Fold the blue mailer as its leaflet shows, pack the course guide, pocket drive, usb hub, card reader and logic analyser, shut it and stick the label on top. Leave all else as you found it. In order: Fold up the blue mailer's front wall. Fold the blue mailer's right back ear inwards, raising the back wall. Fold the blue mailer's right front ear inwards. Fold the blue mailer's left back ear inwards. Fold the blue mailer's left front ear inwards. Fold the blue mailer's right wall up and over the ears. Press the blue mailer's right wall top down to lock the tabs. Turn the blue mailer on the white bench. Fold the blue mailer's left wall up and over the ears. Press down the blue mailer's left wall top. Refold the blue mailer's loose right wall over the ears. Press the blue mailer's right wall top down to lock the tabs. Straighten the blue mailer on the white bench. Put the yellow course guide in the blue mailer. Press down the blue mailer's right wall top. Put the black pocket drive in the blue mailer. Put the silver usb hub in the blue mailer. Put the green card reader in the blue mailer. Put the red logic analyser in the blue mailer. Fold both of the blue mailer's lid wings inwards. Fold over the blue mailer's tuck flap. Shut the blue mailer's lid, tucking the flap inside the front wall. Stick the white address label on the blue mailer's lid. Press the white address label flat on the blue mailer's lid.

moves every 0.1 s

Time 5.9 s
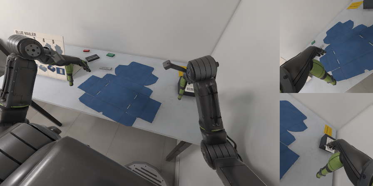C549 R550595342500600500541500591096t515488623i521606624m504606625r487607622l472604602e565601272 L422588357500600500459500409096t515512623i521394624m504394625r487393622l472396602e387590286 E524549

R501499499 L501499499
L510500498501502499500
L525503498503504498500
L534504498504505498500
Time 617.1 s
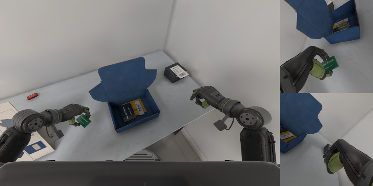C554 R564612323481591538458458580000t521544581i517548624m506543574r490540566l478539560e590616222 L425633303500600501441500419039t515483624i524429625m507428625r490458556l478458551e384595215 E500555

L533486496499519500500e489496523
L534484498499519500500t504473494i498514496r500499500
L534484499500519499500
L535486501500518499500
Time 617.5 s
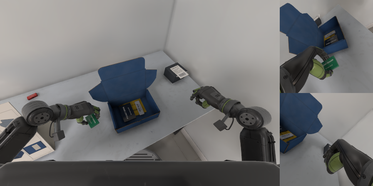C554 R564612323481591538458458580000t521544581i517548624m506543574r490540566l478539560e590616222 L440627302500600500421500439039t516483625i524429625m507429625r490457556l478458551e379593226 E500555

L537488504500516500500
L539492510500512500500e513521546
L541496517500508499500
L543498520500506499500
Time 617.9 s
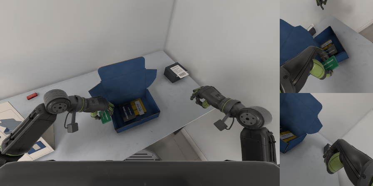C554 R564611323481591538458458581000t521544581i517548624m506543574r490540566l478539560e590616222 L456624307500600500412500453039t516483625i524429625m507429625r490457556l478458551e384600246 E500555

L544497521500506500500
L544498521500506500500
L541502521500505499500
L530515517500503499500
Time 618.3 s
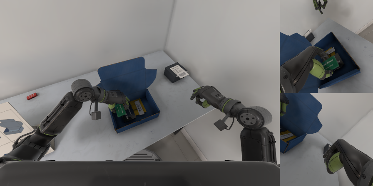C554 R564612323481591538458458581000t521544581i517548624m506543574r490540566l478539560e590616222 L474625316500600499408500460039t516483625i524429625m507429625r490457556l478458551e398608264 E500555

L517527513t501473493e519512500
L507532510
L502531507
L500525503
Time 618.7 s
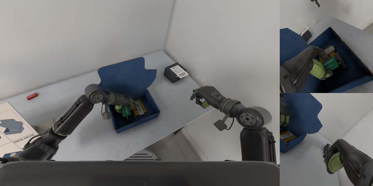C554 R564612323481591538458458580000t521544581i517548624m506543574r490540566l478539560e590616222 L477639320500600499408499461039t515483624i524429625m507429625r490457556l478458551e404613264 E500555

L500518501
L500512500
L500507500
L500503500501500500500
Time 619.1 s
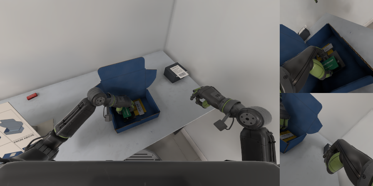C554 R564612323481591538458458580000t521544581i517548624m506543574r490540566l478539560e589616222 L478643321500600500408500460039t515483624i524429625m507429625r490457556l478458551e405614261 E500555

hold
hold
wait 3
L498499500
hold
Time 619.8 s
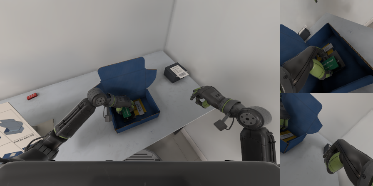C554 R564612323481591538458458580000t521544581i517548624m506543574r490540566l478539560e589616222 L477643321500600500408500460039t515483624i524429625m507429625r490457556l478458551e404614261 E500555

hold
L500500499
hold
Lt501480496i499510497m499509497
Lt500493499i499504499m500503499
